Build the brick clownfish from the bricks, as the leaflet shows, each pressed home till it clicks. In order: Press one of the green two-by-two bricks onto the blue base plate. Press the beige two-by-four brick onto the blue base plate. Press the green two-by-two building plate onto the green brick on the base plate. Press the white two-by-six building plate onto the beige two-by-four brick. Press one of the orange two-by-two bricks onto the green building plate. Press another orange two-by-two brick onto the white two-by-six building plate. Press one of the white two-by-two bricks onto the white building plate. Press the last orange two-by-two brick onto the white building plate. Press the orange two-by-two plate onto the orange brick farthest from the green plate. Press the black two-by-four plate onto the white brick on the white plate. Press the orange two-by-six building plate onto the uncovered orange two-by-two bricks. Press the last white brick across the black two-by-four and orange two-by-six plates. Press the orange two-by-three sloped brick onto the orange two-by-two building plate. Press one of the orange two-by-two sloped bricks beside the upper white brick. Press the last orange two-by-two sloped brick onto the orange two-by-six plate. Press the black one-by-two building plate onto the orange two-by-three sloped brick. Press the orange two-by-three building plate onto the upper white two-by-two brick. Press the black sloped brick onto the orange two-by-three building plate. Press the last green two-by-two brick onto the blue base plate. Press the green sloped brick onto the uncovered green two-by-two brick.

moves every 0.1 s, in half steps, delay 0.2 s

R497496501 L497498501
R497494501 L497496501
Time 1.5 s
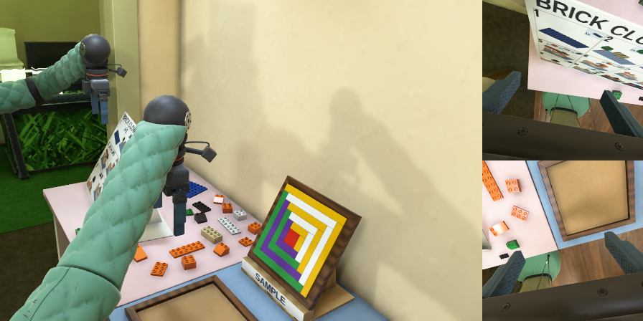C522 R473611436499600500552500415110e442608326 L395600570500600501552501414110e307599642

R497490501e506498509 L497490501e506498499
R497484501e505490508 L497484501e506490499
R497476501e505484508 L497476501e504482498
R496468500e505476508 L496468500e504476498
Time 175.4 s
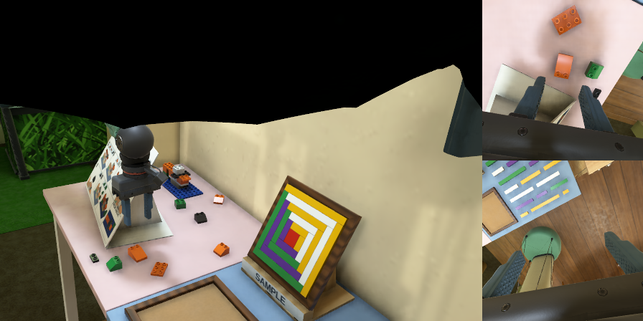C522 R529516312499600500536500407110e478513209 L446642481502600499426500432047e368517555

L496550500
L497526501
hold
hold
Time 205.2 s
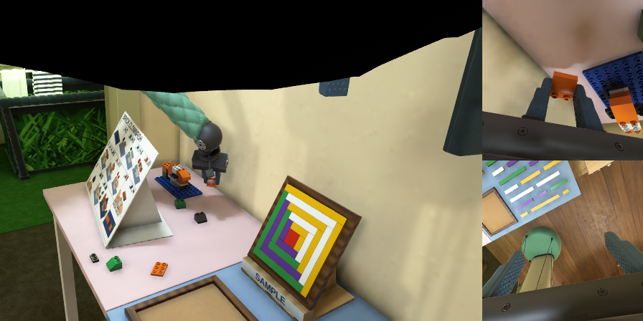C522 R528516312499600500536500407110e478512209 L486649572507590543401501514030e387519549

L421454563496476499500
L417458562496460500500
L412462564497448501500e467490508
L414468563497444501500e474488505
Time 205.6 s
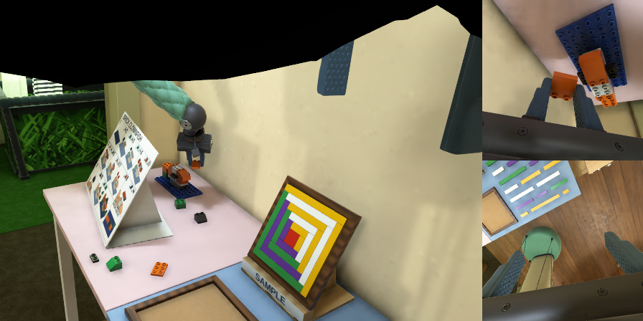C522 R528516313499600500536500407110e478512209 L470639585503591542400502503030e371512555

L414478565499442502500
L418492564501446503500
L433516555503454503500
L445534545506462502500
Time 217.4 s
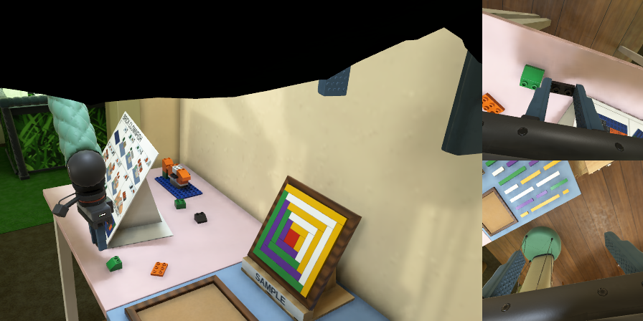C522 R528516312499600500536500407110e478513209 L424654476507600500434504575031e356527554

L559398513493470501500
L559400515495470502500
L565402515495470502500
L568406519497470503500e527466502
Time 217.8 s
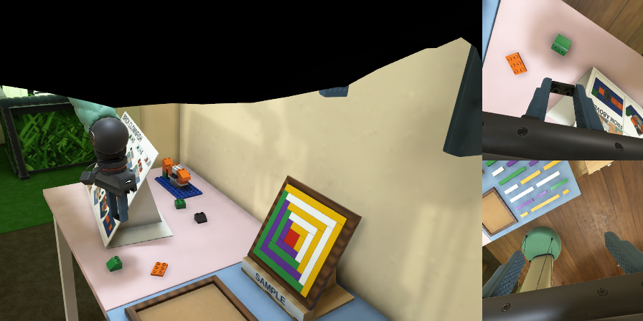C522 R529516312499600500536500407110e478513209 L437634479507600496420507559031e354518556

L571410522497472503500e534464501
L574410530497472503500
L571416537497472503500
L567430553497472503500
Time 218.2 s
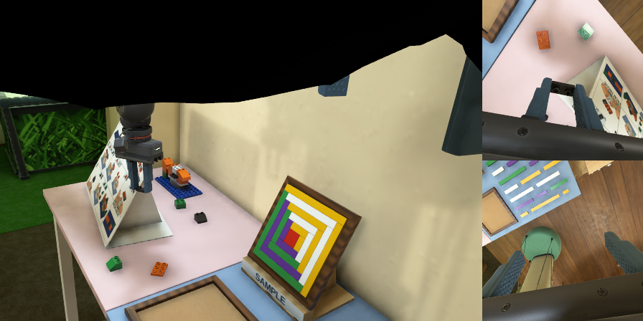C522 R529516312499600500536500407110e478513209 L451615483506600495409507541031e357511557

L564440571497472503500
L556468587499474504500
L550492600499472502500e518490499
L538516608501472503500e516502498
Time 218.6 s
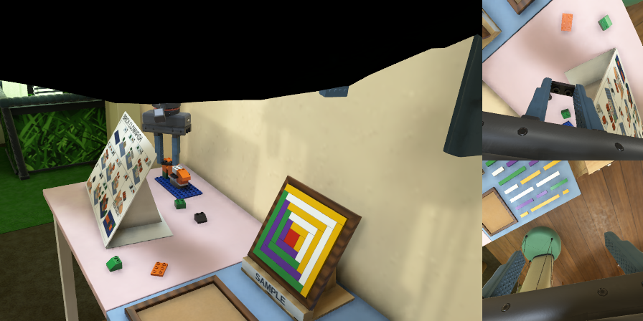C522 R529516312499600500536500407110e478512209 L465602495504600493403506522031e359506557

L525530609501472503500e512506498
L507544606500472504500
L491550602503470503500
L481550602503470503500
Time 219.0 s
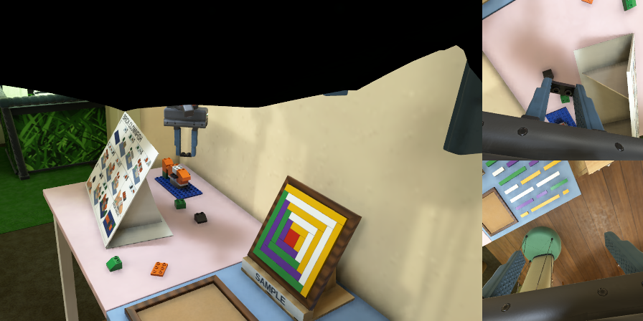C522 R529516313499600500536500407110e478513209 L473606517503600494400503503031e359505557

L477550601505472504500
L476552602505472504500e505516498
L478552603507472503500e512510498
L481550602507472503500
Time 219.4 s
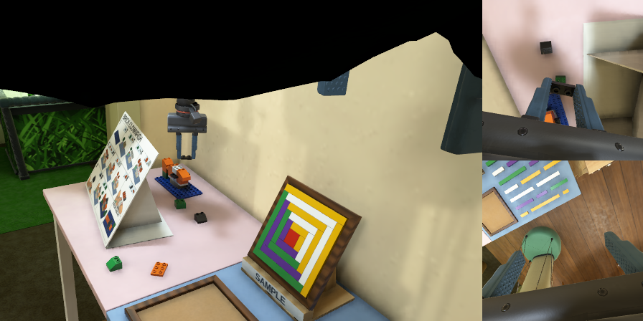C522 R528516313499600500536500407110e478513209 L469617538500600496402500482031e356508557

L479552601507472503500
L477552605507472503500
L476554602508472501500
L478550599508472501500e528524494
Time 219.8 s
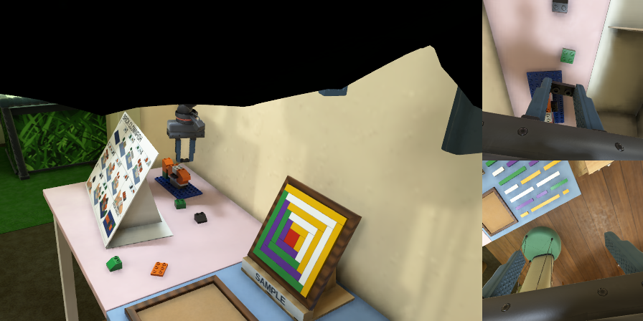C522 R529516313499600500536500407110e478513209 L465628559498600500407498463031e356511557

L481546589510476502500e535522493
L485536576508480501500e537520493
L487530559506484500500
L491522533504490500500
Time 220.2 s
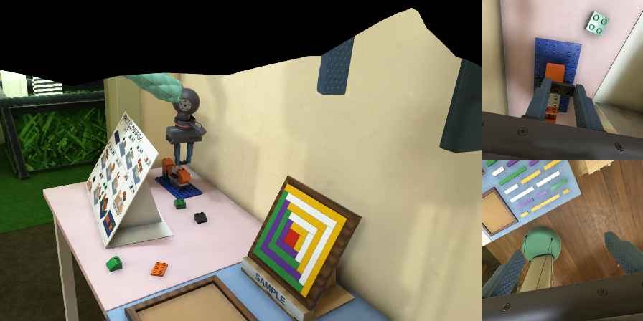C522 R528515313499600500536500407110e478512209 L461639579496600505416499446031e358515556

L496516511504496500500
L497508501
L498500499
hold
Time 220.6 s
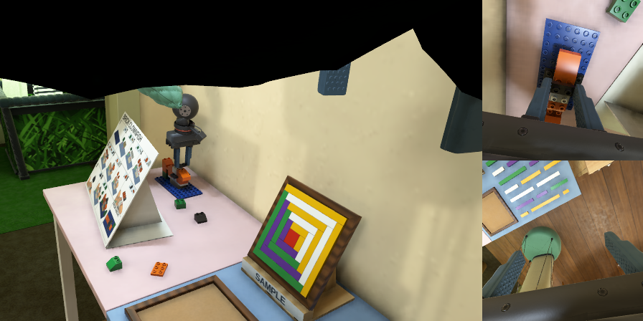C522 R528516313499600500536500407110e478513209 L460644585496600507419501441031e360517556

hold
hold
L499496497
L500494496
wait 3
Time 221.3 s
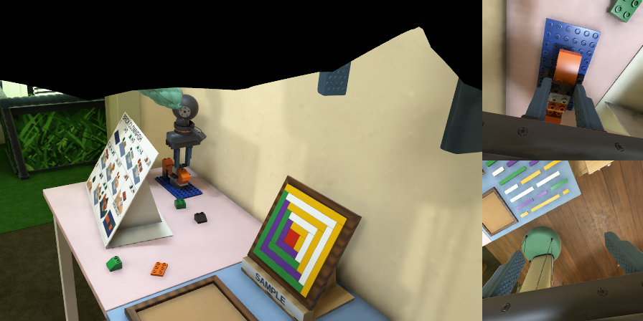C522 R528516313499600500536500407110e478513209 L460644585496600507419501441031e360517556

L497500497
L496504494
L496508494
L497506497
L498502499
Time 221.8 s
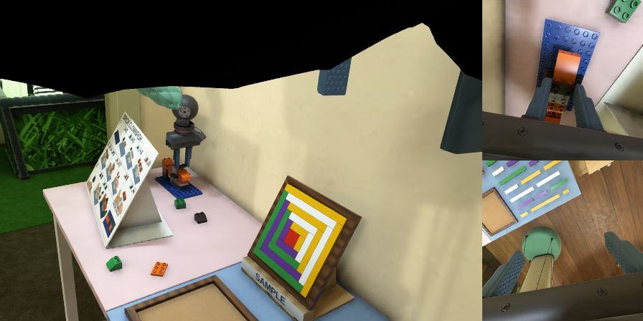C522 R528516313499600500536500407110e478513209 L459645585496600507419501441031e360518556

hold
hold
L499496497
L499492497
L498492499
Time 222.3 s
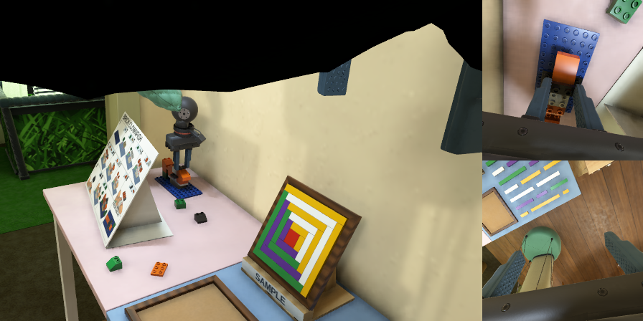C522 R528516313499600500536500407110e478513209 L459646585496600507419501441031e361518556

hold
L498500499
L499502497
hold
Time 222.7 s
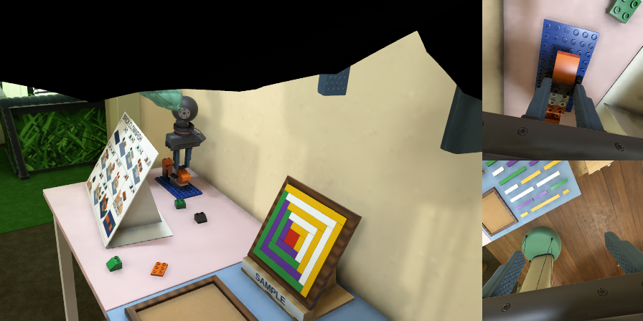C522 R529516313499600500536500407110e478513209 L459645585496600507419501441031e360518556

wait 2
L498500499
L498502499
L497504497
L497508497
L499510497
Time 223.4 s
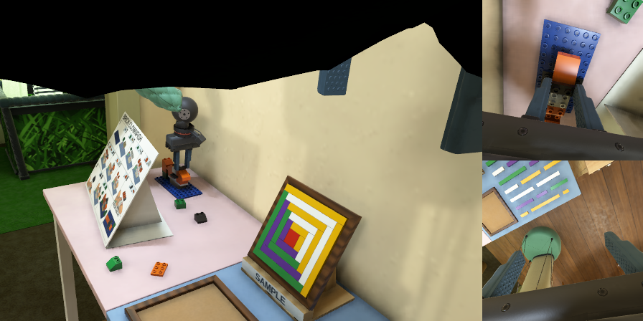C522 R528516313499600500536500407110e478513209 L459646585496600507419501441031e361519556

L498508499
hold
hold
L498504499
